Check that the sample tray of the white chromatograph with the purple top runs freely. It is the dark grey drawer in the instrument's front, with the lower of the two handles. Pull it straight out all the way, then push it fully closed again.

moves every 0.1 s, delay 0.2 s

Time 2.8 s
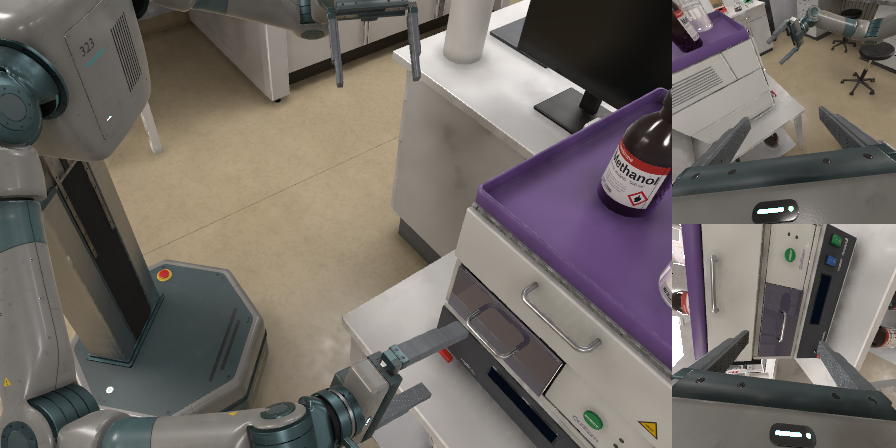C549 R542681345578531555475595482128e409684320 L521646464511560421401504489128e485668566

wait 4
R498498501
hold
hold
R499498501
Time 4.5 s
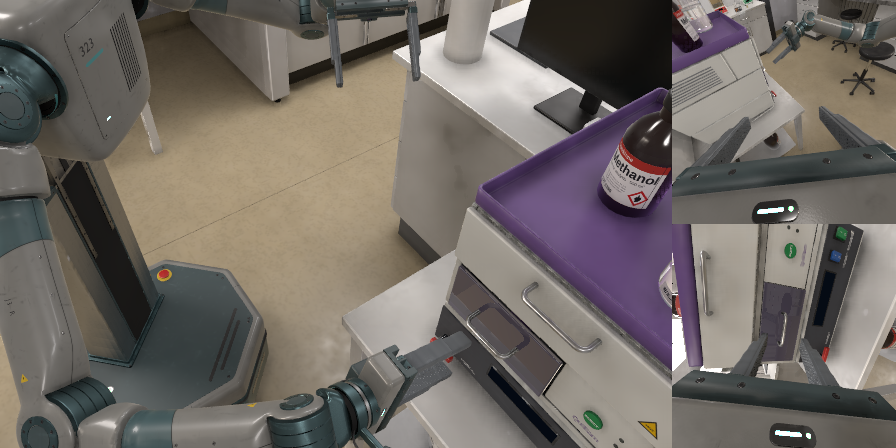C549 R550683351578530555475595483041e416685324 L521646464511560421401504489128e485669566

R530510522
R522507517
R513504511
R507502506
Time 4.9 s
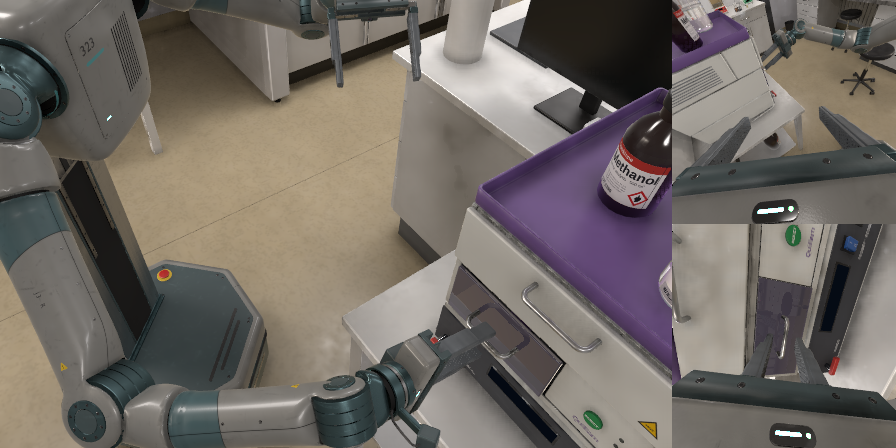C549 R561687358578530555475595483041e426687331 L521646464511560421401504489128e485668566

hold
hold
hold
R499499500500501500460
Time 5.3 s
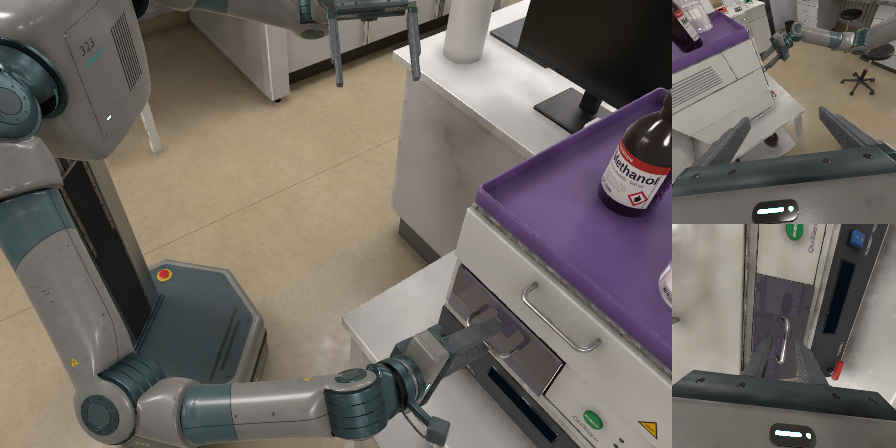C549 R563688360578530555475595482041e428687333 L521646464511560421401504489128e485668566

hold
hold
hold
hold
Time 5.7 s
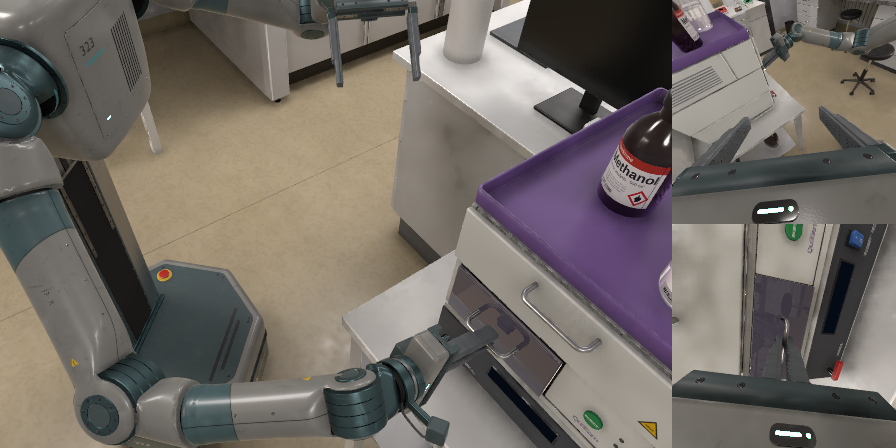C549 R563688360578531554475595482008e427688333 L521646464511560421401504489128e485668566

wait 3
R499497500
hold
hold
R494497497
R488497493
R478497486
R469497480
R461497475
R456497471 L498499501
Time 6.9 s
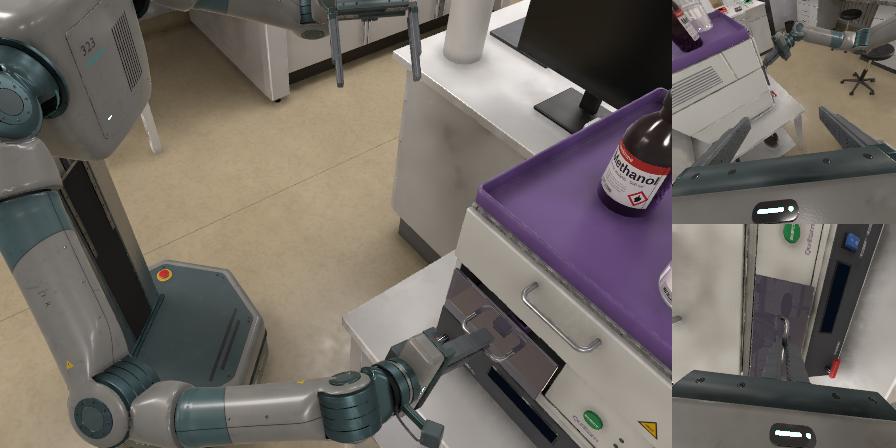C549 R559688357578531554475595482008e422688330 L521646464511560421401504489128e485668566

R454497470
R455497471
R459497474
R465497478
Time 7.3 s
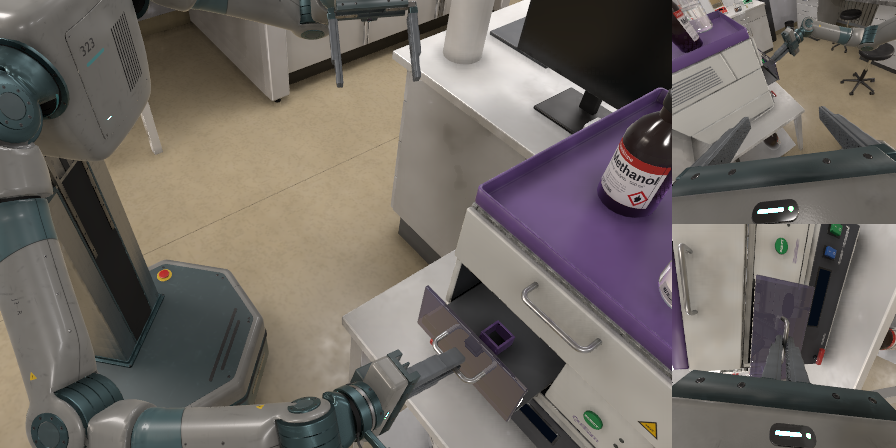C549 R545688347578530554475595482008e408687323 L521646464511560421401504489128e485668567

R472497483
R479497488
R485497492
R489497495
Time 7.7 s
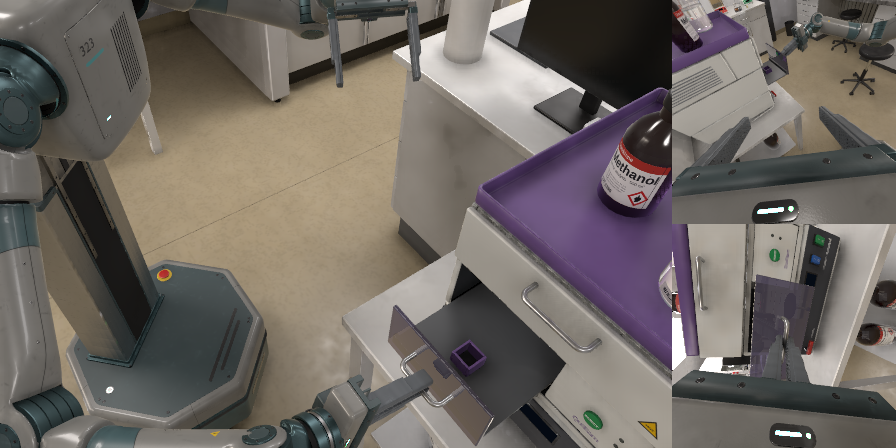C549 R534688340578530554475595482008e399686319 L521646464511560421401504489128e485668567

R493497497
hold
hold
hold
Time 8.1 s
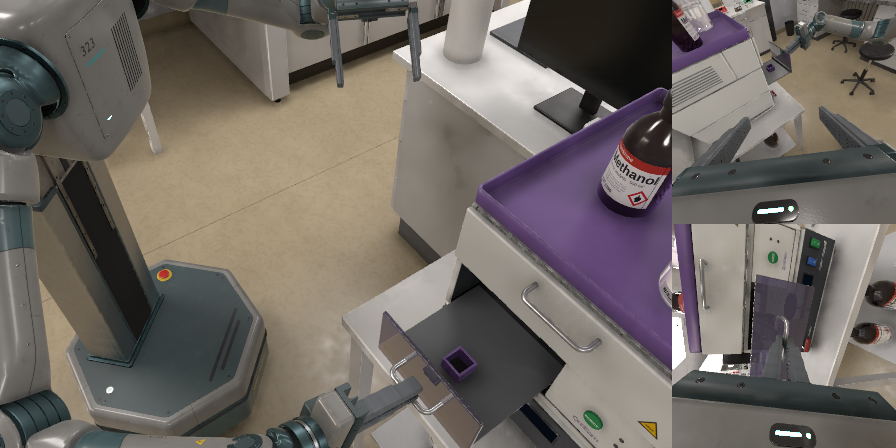C549 R532688338578530554475595482008e397686319 L521646464511560421401504489128e485668567

R501497503
R508497508e515504506
R520497515
R531497522
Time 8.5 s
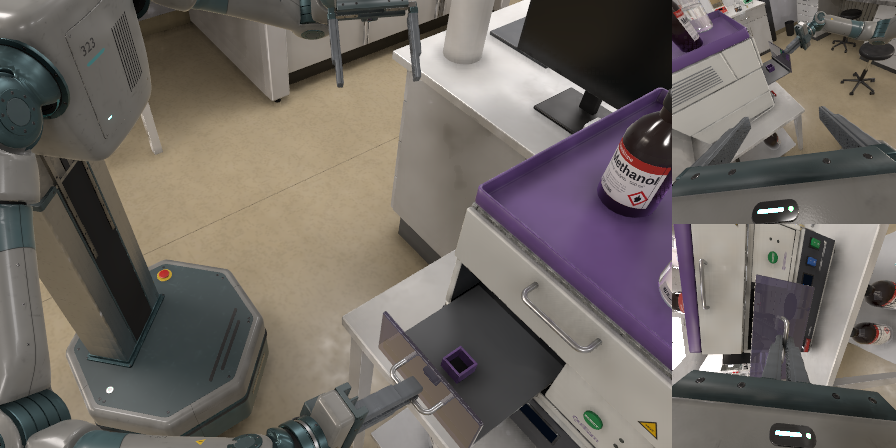C549 R532688338578531554475595482008e398686319 L521646463511560421401504489128e485668566

R540497528
R543497530 L500500502
R544497531
R542497529 L498499500
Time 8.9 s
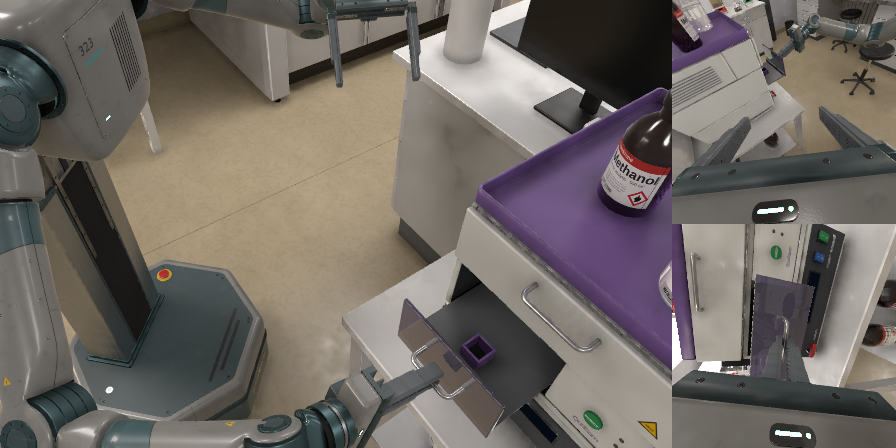C549 R544688347578531554475595482008e409687323 L521646464511560421401504489128e485668567

R537497526501500499500
R532497522 L499499501
R525497518
R519497513
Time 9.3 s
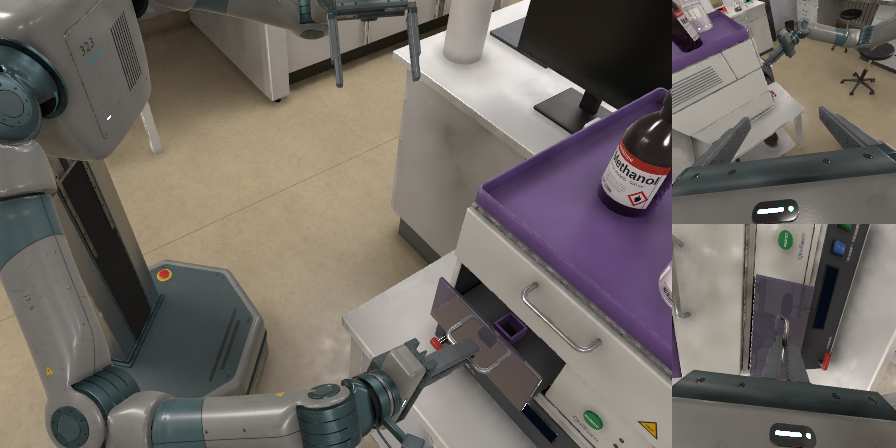C549 R557688356578531554475595482008e422687329 L521646464511560421401504489128e485668566

R513497509
R509497506
R505497504
hold
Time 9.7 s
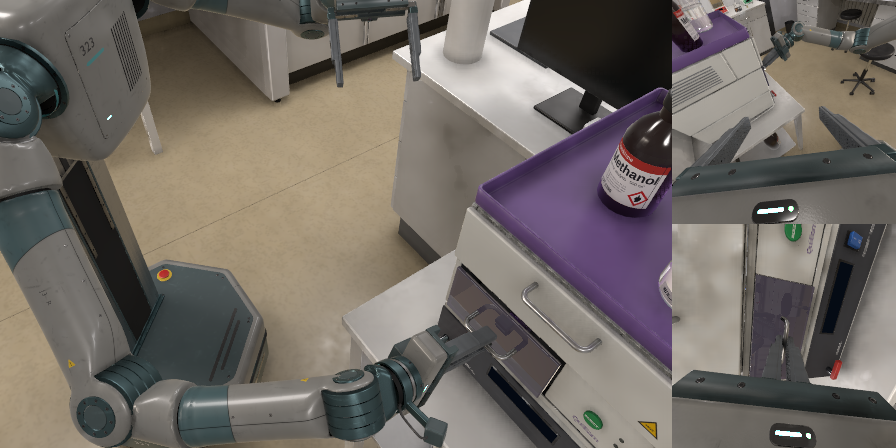C549 R563688360578531555475595482008e427687332 L521646464511560421401504489128e485668567

hold
hold
R502497501501500500533 L500499501
hold
R501499502500500500500
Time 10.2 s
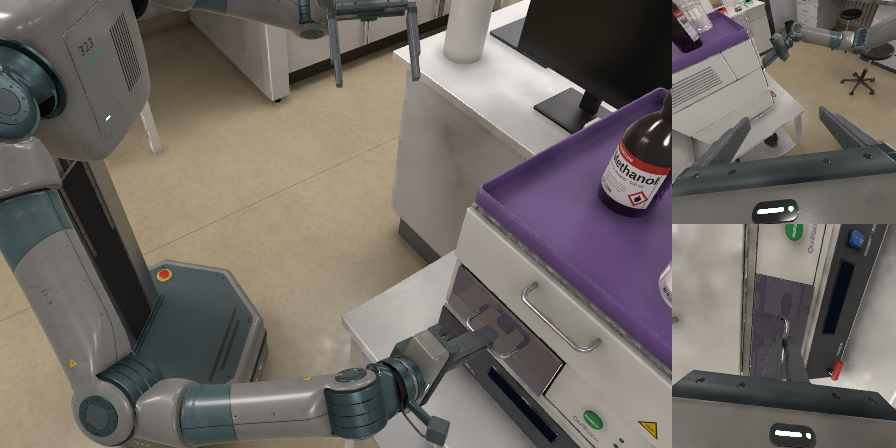C549 R563688360578531555475595482008e428687332 L521646464511560421401504489128e485668566

hold
R497501501 L498499500
R492499497
R485496492
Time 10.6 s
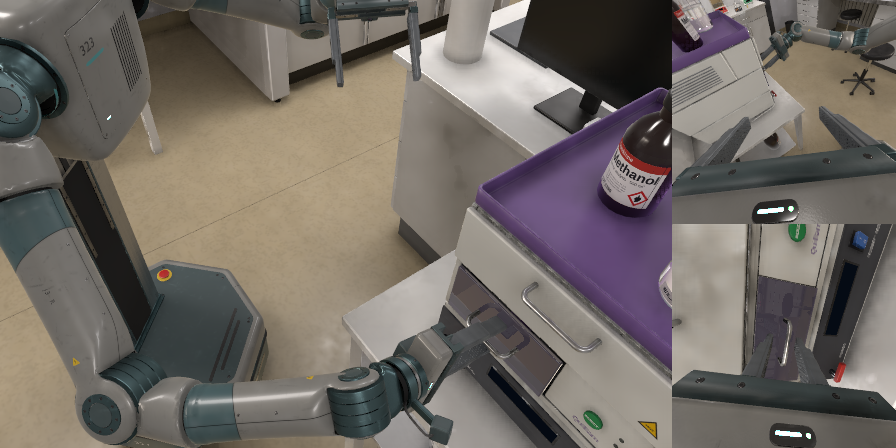C549 R564687360578530555476595483041e428687332 L521646464511560421401504489128e485668566

R475491484
R465487479500500500540
R458484474500500500540e467497481
R455482472500500500540
